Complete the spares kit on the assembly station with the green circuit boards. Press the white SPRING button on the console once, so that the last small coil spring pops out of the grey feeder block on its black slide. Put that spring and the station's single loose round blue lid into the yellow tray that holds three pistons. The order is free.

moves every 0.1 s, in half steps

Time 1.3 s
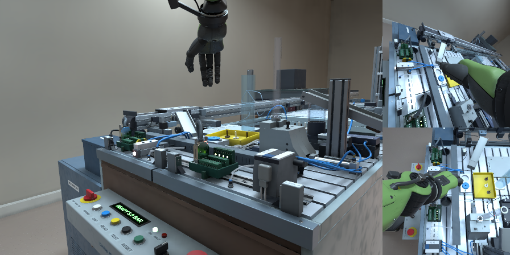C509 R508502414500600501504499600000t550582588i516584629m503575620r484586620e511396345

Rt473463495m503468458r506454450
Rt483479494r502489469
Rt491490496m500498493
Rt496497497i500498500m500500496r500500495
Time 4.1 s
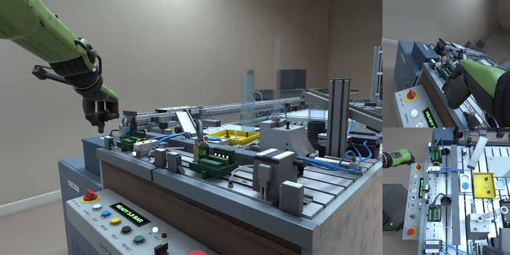C509 R438532419495597523520479596000t521545580i518548625m506544575r490540566e438465316

R471570504492494496500
R475570506492494496500
R481570504492494496500
R484568505492496496500
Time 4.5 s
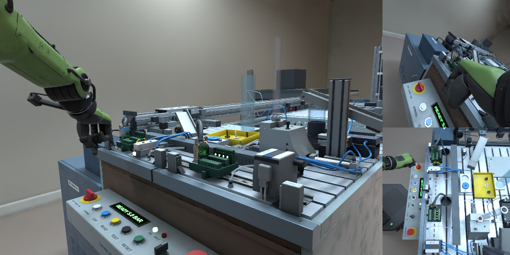C509 R433547420497599517514484598000t521545580i518548625m506544575r490540566e432469324

R490566503490496497500
R492564503492496496500
R495560504492496496500
R496556505492496496500
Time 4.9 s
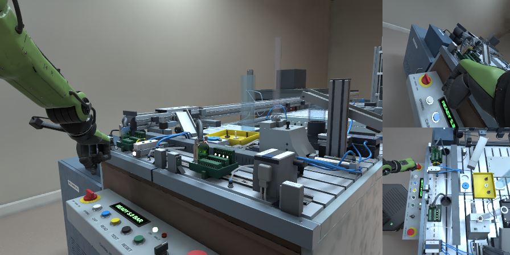C509 R431561421499599511511489599000t521545580i518548625m506544575r490540566e430471333

R498552504493496498500
R500548503493498498500
R501540502492498499500
R500536503
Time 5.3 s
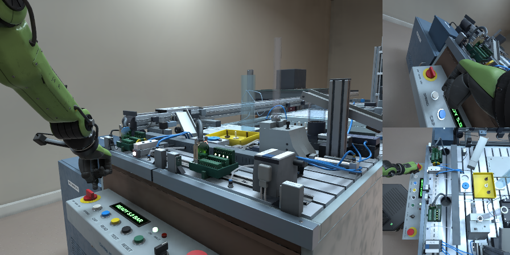C509 R431571421500600506509494599000t521545580i518548625m506544575r490540566e429472343

R500530503494498499500
R501524502494500499500
R501516502
R500510500497500500500
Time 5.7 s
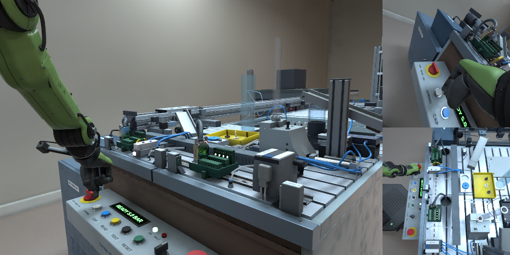C509 R431577422500600502508498600000t521545580i518548625m506544575r490540566e430472350

R499506498
hold
hold
hold
R500502500
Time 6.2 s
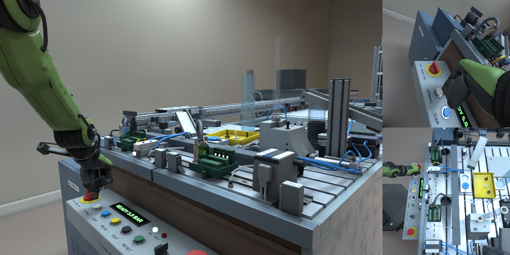C509 R431577421501600501508499600000t521545580i518548625m506544575r490540566e429472351

R500508500
R500512500
R500512500
R500512500
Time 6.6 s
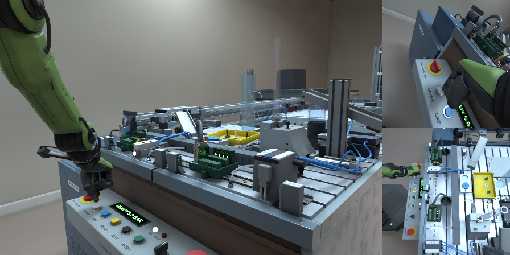C509 R431580421501600502508498600000t521545580i518548625m506544575r490540566e430472354

R500510503
R500510500
R500510500
R500508500
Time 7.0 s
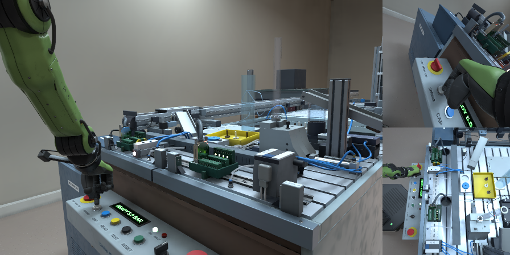C509 R431582421501600501508499600000t521545580i518548625m506544575r490540566e430471359

R500506500
R500504500i500499500
R499506498i500499500
Ri499500500
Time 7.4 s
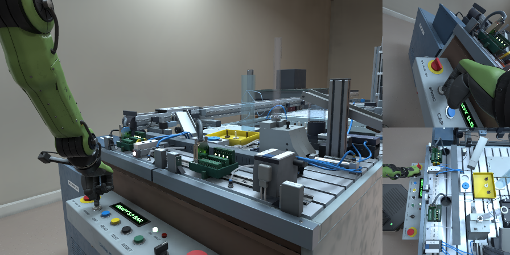C509 R431583422501600502508498600000t521545580i518547624m506544575r490540566e430471361

R500504500i499501500
R500506500
hold
R500506497
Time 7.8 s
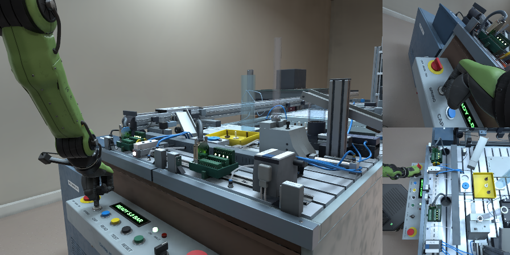C509 R431583422501600502508498600000t521544580i518545623m506544575r490540566e430471364

R499506496i499503501
R500500500i499503501
R500500497i499506502
Ri499504501
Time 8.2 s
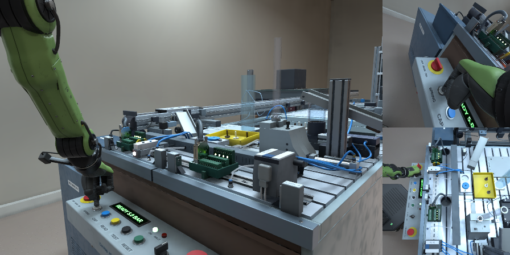C509 R431583422501600502508498600000t521544580i518545624m506544575r490540566e430471363

Ri499504501
Ri499504501
Ri499505502
R500498497
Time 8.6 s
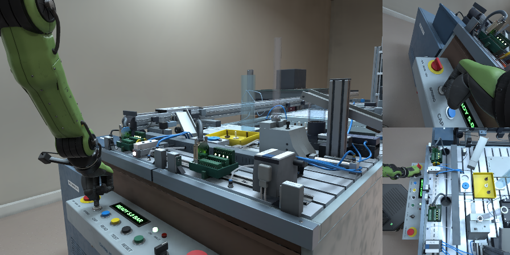C509 R431583422501600502508498600000t521544580i518546624m506544575r490540566e430471363

R500482497
R500464497i499506502
R500454497i499503501
R499454498i500499500
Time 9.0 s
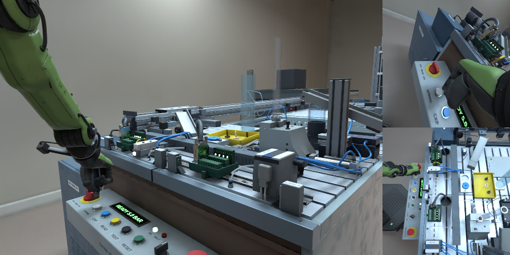C509 R431576421501600501508499600000t521544580i517551625m506544575r490540566e429472351

R500468500
hold
Ri500499500
hold
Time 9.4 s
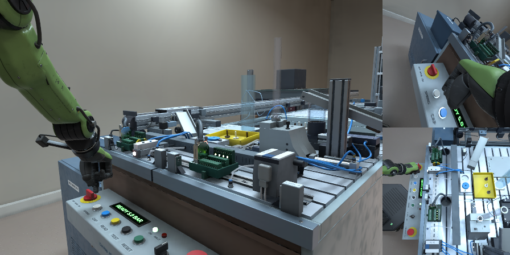C509 R431573421501600501508499600000t521544580i517548625m506544575r490540566e429472346

hold
Rt500500506i499506502
Rt499495524i498524504
Rt496474541i497539503
Rt495450535i499547498
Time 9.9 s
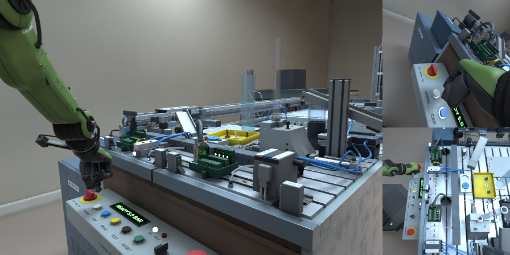C509 R431573421501600501508499600002t519538606i515567629m506544575r490540566e429472346

Rt496450517i500538495
Rt498470502
Rt499488499
Rt500495499
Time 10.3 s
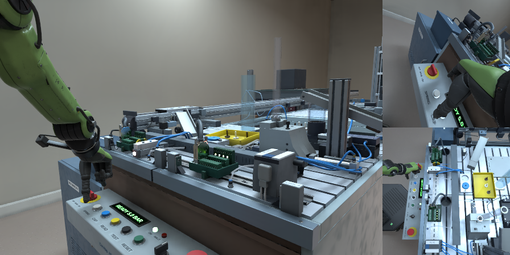C509 R431573421501600501508499600067t515490623i515600625m506544575r490540566e429472346

hold
R500498500t500501500i500503499
R500496500
R499492498503500500500t500504501i500501500
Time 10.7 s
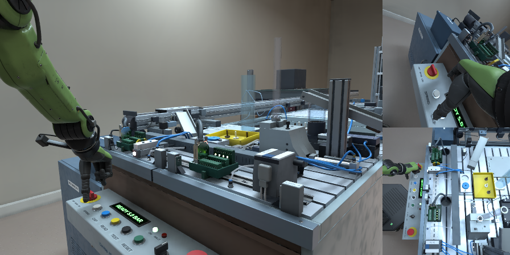C509 R431572421501600502508498600068t515489623i515601625m506544575r490540566e429472345

R499484498506502501500
R499474498506502501500t500506501i500499500
R499466496508502501500t500510502i500493502m500500498r500500499
R499456496511502502500t500503500i500497500m500500499r500500499
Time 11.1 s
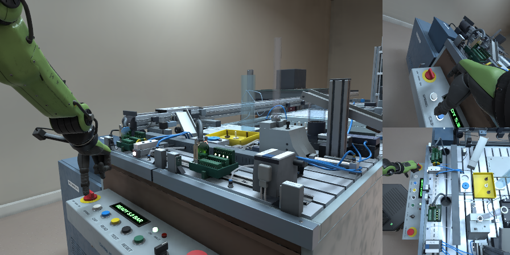C509 R431566421500600507509493599058t515498625i515598626m506544574r490540566e429472340

R501448494513502500500t500509502i500491502m500500499
R502440496514502502500t500499499i500504499m500500501r500500501
R504430495516502501500t500499499i500504498
R509422496516502501500t500499499
